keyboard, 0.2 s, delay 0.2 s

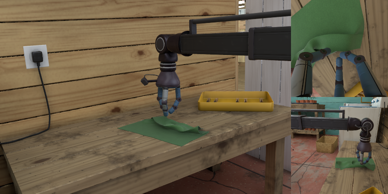R 66 291 1059, -5 100 0, 28 1 96, 20, tips 0 -34 147, 8 5 146, -9 4 146. Camera 762, -1 22 98, 100 6 0

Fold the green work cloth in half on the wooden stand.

> a10 w14 i1 e17 l1
